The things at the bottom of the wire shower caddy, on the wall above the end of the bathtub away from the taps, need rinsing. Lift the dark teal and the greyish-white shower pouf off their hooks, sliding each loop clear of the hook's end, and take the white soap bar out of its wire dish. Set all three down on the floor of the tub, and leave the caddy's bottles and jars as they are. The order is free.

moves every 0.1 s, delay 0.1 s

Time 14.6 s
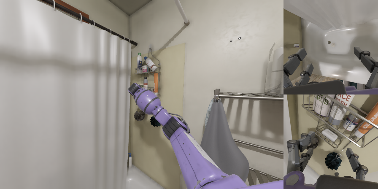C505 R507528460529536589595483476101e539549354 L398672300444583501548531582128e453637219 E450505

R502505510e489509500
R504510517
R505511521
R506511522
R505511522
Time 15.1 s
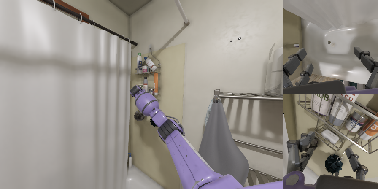C505 R509532467529536589595483475101e534552354 L398672300445583501548531582128e453637219 E450505

R505511521
R505510519
R503508515
R501504508
hold
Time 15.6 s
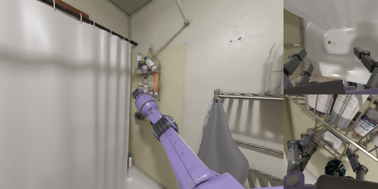C505 R512538478529536588595483475101e527549354 L398672300444583501548531582128e453637219 E450505

hold
hold
R503502506500500500497
R504504512
R503504510
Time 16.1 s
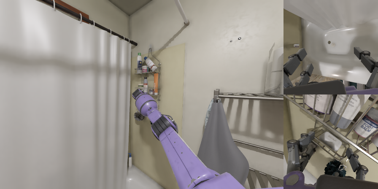C505 R513538480530536589595482475101e526548354 L398672300444583501548531582128e453637219 E450505

hold
R500500500
hold
hold
hold
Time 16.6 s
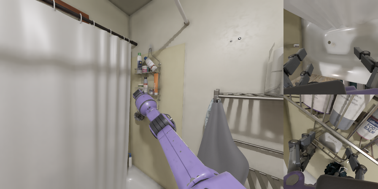C505 R513539482529536589595483475098e524546353 L398672300445583501548531582128e453637219 E450505

hold
hold
R502502506500500501500
R504505512500500501497
R504506513
R502505509
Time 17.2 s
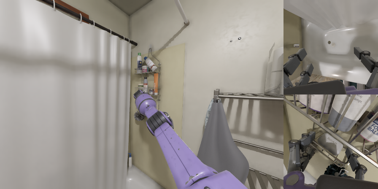C505 R514540485529536589595483475098e520543353 L398672300444583501548531582128e453637219 E450505

R500503504
R500503501
hold
hold
hold
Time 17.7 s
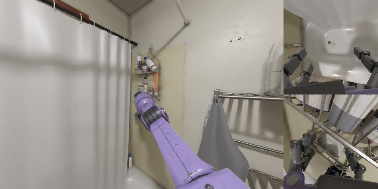C505 R515542487529536589596484475095e514536351 L398672300444583501548531582128e453637219 E450505

R500501500500500500490
R500501500500500500485
L500500500
hold
hold
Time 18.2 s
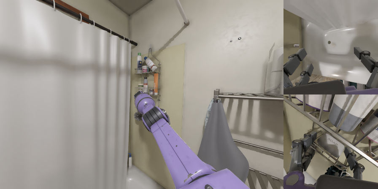C505 R515542487529536589596484475090e516537351 L398672300445583501548531582128e453637219 E450505

hold
hold
hold
R498499498
R496498496
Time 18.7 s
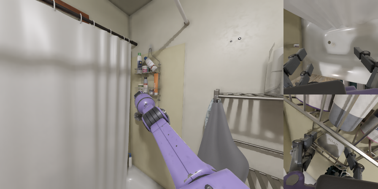C505 R515542486529536589595484475090e516537352 L398672300445583501548531582128e453637219 E450505

R496497495
R496495495
R498492497
R500489499
R500488500
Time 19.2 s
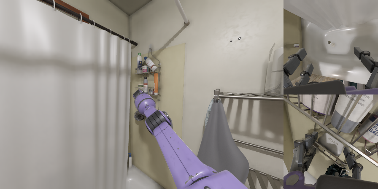C505 R513539484529536588596483475086e519542352 L398672300445583501548531582128e453637219 E450505

R500484499
R500483499
hold
hold
R501489499
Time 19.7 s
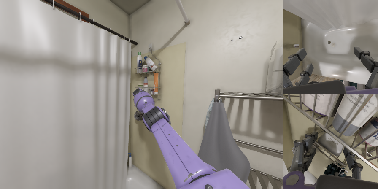C505 R513539484530539587595480476085e516537351 L398672299444583500548531582128e453637218 E450505

R501494499
R501498499
R500501499
R500501499500500501500
R499501499498500501500
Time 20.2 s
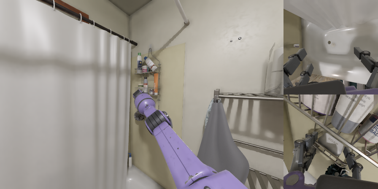C505 R513540484529536589596483476085e519542352 L398672300445583501548531582128e452637219 E450505

R498500498497500501500
hold
R499498499498500500500
R500497499499500500500
R499494499
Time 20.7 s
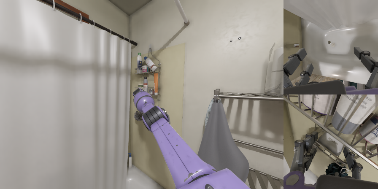C505 R512539484529540587596483476084e515537351 L398672300444583501548531582128e453637219 E450505

R500494500501500500500
hold
R500499500
hold
hold
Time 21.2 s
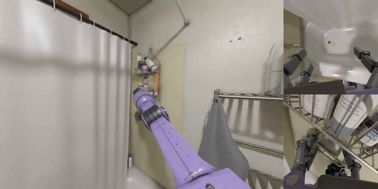C505 R512537484529540587596483476080e515535351 L398672300445583501548531582128e453637219 E450505

R500500500500500500513
hold
hold
hold
hold
hold
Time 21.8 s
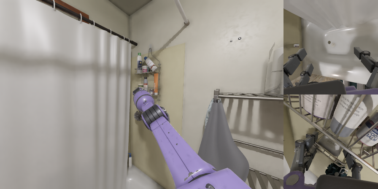C505 R512537484529540587596483476090e515535351 L398672300445583501548531582128e453637219 E450505

hold
R500501500500502501500
R500501499501503501500
R498500498501503501500
R500502498501503502500
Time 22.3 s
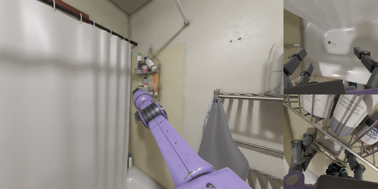C505 R512538483531539587595485473093e513533350 L398672300445583501548531582128e453637219 E450505

R500503498
R500505499500502501496
R501506501
R498505501
R500505501
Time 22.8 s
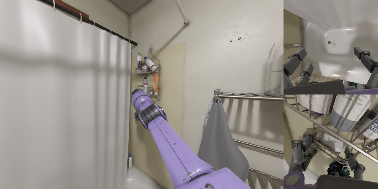C505 R512540483533539586594487470090e512534350 L398672300445583501548531582128e453637219 E450505

R500503501e501504501
Re503505502
hold
hold
R500501500500500500483
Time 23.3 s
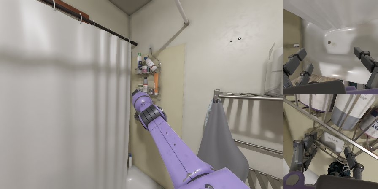C505 R512541483533539586594487470089e512535350 L398672300444583501548531582128e453637219 E450505

R500501500
hold
hold
hold
hold
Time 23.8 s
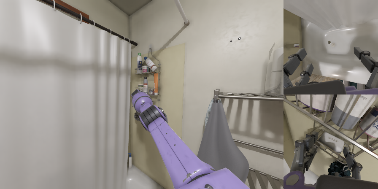C505 R512541483533539586594487470083e513536351 L398672300445583501548531582128e453637219 E450505

hold
hold
R500498499
R501494499
R501491499
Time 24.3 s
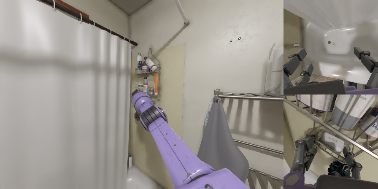C505 R512541483533539586594487470083e513536351 L398672300445583501548531582128e453637219 E450505

R500491498e494487497
R499494499500500499500
hold
hold
hold
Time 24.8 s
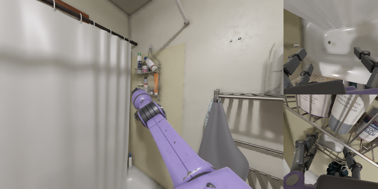C505 R512538483533539586594486470083e511531349 L398672300444583501548531582128e453637219 E450505

R500500500
R500498501500499500500
R500496502501498500500
R501493502501497500500e506502501
R501492502501497500500e509506503
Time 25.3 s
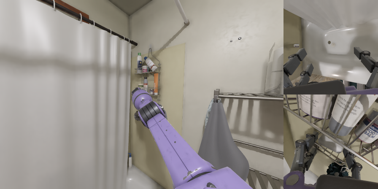C505 R512537483531539587595487472083e511531349 L398672300445583501548531582128e453637219 E450505

R500492500501498500500e511511504
R498493497502499499500e514521506
R494496491
R491497486
R489498480501500500500
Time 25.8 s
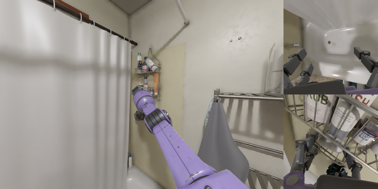C505 R510533481529537588596486474083e518540352 L398672300445583501548531582128e453637219 E450505

R486498475
R485502470499498500500
R486506466496496501500
R489512462492493502500
R492517460489490503500
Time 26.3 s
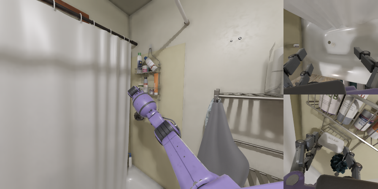C505 R502535465524540589597487480083e530554354 L398672300445583501548531582128e453637219 E450505

R493521459488489503500
R493523459487488503500
R491525460487487502500
R490528461487486501500
R487532463488486501500
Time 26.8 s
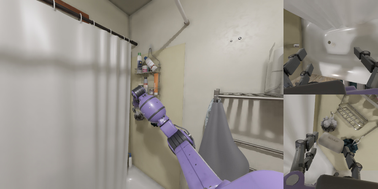C505 R498547442502559581599489506083e545565352 L398672300445583501548531582128e453637219 E450505

R484536465490485500500
R482540468491485498500
R481542471493485497500
R479543474494484496500
R479544476495484496500
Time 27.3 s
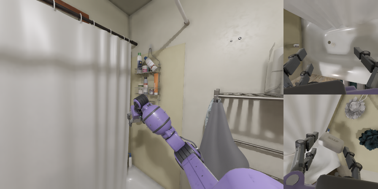C505 R490565425484570570594490532083e552578348 L398672300445583501548531582128e453637219 E450505

R479544476496484496500
R478543476496484496500
R479543476496484496500
R479544476496484496500
R479544476496484496500
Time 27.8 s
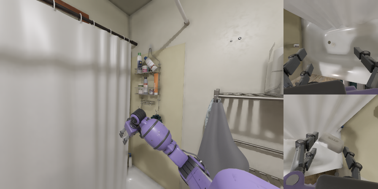C505 R477592411469577555577486563083e555591342 L398672300445583501548531582128e453637219 E450505

R479543477496485496500
R479543476496484496500
R480542476496484496500
R480542476496485496500
R479543476496485496500
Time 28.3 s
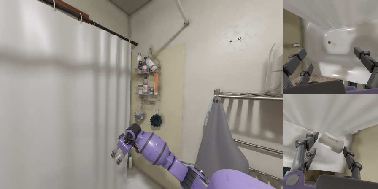C505 R465616398462584539553485583083e556600338 L398672300445583501548531582128e453637219 E450505

R479544476496484496500
R480542476497484497500
R480542476497484497500
R480542476496484496500
R480543476496485496500
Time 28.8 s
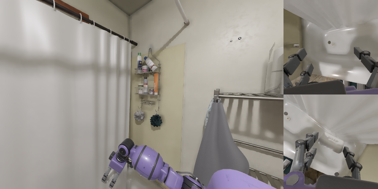C505 R455637386459588523528488595083e551607334 L398672300444583501548531582128e453637219 E450505

R480542476497485496500
R480542476497485496500
R480542476496485496500
R480542476496484496500
R480542476497484496500
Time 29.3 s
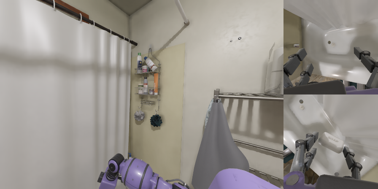C505 R443661373463593505498494600083e541612332 L398672300444583501548531582128e453637219 E450505

R483537479497487497500
R487528484498490497500
R492517490499493498500
hold
R500500499
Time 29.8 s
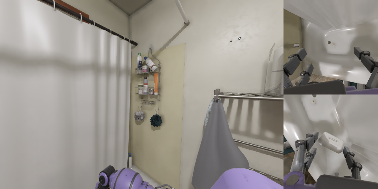C505 R435680363469595492474500597083e529615329 L398672300445583501548531582128e453637219 E450505

R500499500
hold
R500501500 L500501500
R500504500e500505499 L501504500e500504500
R501508499e501509500 L501508499e500509500
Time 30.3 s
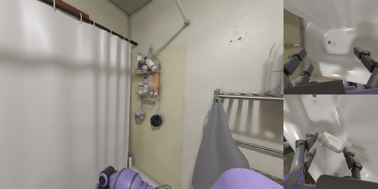C505 R435680363469595492475500597083e529615329 L398672300445583501548531582128e453637219 E450505

R501511499499500500500e501513501 L500512499e500513500
R500513500e501515502 L500514500e500515501
R500517500e501518502 L501517500500500499500e499519501
R500519500e502521502 L500519500e499521501
R501522500e502522502 L500522499e500522500
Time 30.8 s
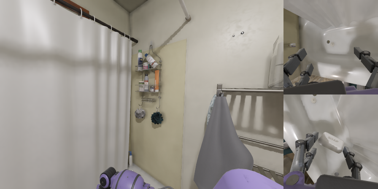C505 R437680360469595491474501597083e531615327 L400673298445584501548531582128e455636217 E450505

R501524500e501522501 L500524499e501522499
R500523500e501521501 L500523500e500521500
R499521500e500520502 L500521500e500521500
R500519500e500520502 L500519500e500521500
R500518500e501520502 L500519500e499520500
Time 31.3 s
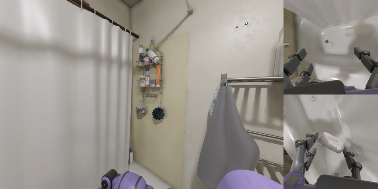C505 R440682358469595491475501597083e534615326 L403674296445584500548531582128e457637215 E450505

R500519501e501519502 L499520500e499520500
R500520500e500520501 L500521500e500520500
R500519500e501520501 L500519500e500520500
R500519500e500520502 L500519500e500520500
R500520500e501519502 L499520500e499520500
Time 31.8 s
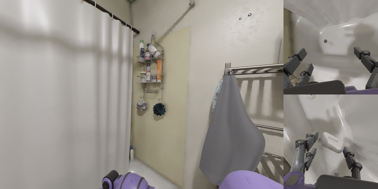C505 R442682357469595491475501597083e536617325 L405674294445584500548531582128e459639214 E450505

R500520500e501519502 L499519500e499520501
R500519500e501520502 L500519500e500520501
R500520500e501521502 L501521500e500521500
R500520500e501521502 L500521500e499521500
R500520500e501521502 L500520500e499521500
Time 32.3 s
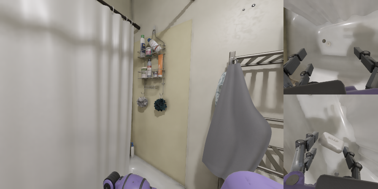C505 R444682355469595491475501597083e539615324 L407674292445584500548531582128e461638212 E450505

R500519500e501520503 L500520500e500521501
R500519500e501520503 L500520500e500522501
R500521500e500521502 L500521500e499522501
R500521500e500521502 L500521500e499522500
R500519501e501521503 L500520500e499522501
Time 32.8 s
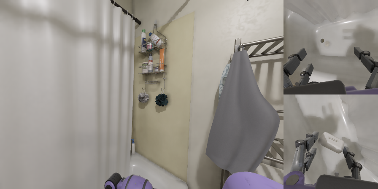C505 R446682353469595491474501597083e542616323 L409674290445584500548531582128e463638210 E450505

R500518501e501521504 L500519500e499523501
R500519500e501522504 L500519500e499523501
R499520499e501522504 L500520501e499523501
R500520500e501522504 L500519501e498523502
R500520500e501522504 L500520500e498524501
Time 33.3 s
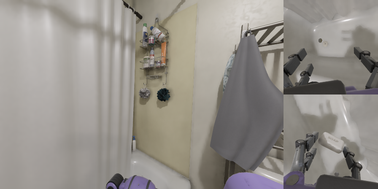C505 R449680350469595491475501597083e546615323 L413673288445584501548531582128e466638207 E450505

R500520500e501522504 L500521499e499524501
R500519500e501522504 L500520500e499524501
R500519500e502522505 L500519500e499524502
R500520500e502522505 L500520500e498525502
R500519500e501522505 L499520501e498525502
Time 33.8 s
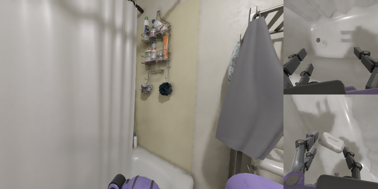C505 R453678348469595491475501597083e550615322 L416671285445584500548531582128e468640205 E450505

R500519501e501522504 L499520501e497524501
R499519501e501521504 L500519500e494523500
R499519500e501520505 L500518500500500501500e491523499
R499518500e502520505 L499519500e489523499
R500517500e503519505 L499518500e489522500
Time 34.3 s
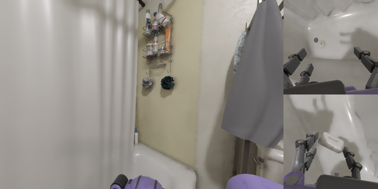C505 R456675345469595491475501597083e554613321 L419668282445583501548531582128e469639202 E450505

R500514500e503517505 L500514500e492521501
R500510500e502513504 L500510500e493516501
R500508500e502508503 L500508500e492510500
Re501503502 L500505501e494505500
R500502500
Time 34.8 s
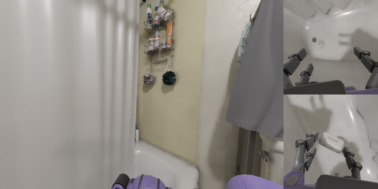C505 R458673343469595491475501597083e557612322 L421665280445583501548531582128e467640200 E450505

hold
hold
R495513494501494500500
R491525487501488500500
R487533483501485499500
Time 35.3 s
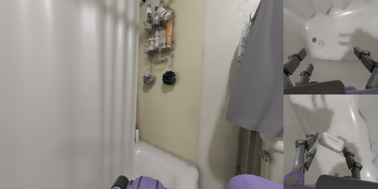C505 R457675342469595490471500596083e556613322 L421665280445583501548531582128e466640200 E450505

R486537481501483499500
R485541480501482499500
R486543481501483500500
R490547486501487500500
R494551491501492500500
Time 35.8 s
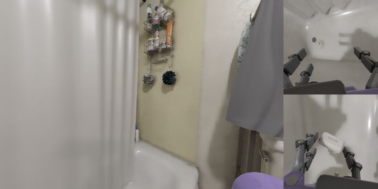C505 R449699331476595482440500580083e543618318 L421665280445583501548531582128e466640200 E450505

R497551496
R500546498
R501534500501500500500
R501522501
R500515501
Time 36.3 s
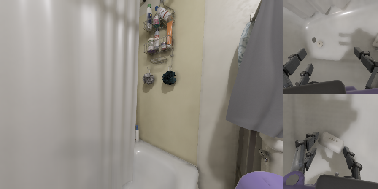C505 R448722329477596481436500577083e531624310 L421665280445583501548531582128e466640200 E450505

R500512500
R500507500
hold
R501501500
hold
